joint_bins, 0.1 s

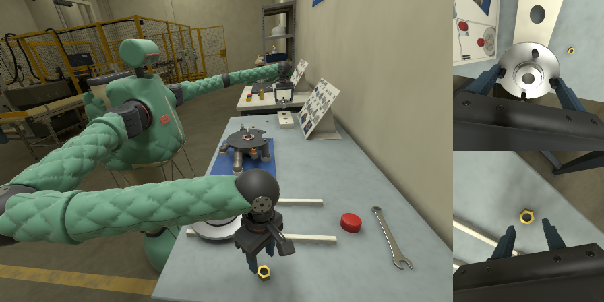R joints 85 81 -86 99 -91 89 -125, 688 -652 68, 0 0 -100, -61 -80 0, 50. L joints 86 68 -78 95 89 -98 -61, 775 543 144, 0 0 -100, -100 -5 0, 99. Torso joints 547. Base. Camera 729 -973 535, -24 86 -45, 97 21 -12

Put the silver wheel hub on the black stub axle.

128 128 128 128 128 128 128 115 129 127 130 132 129 125 133 207 128 128 128 128
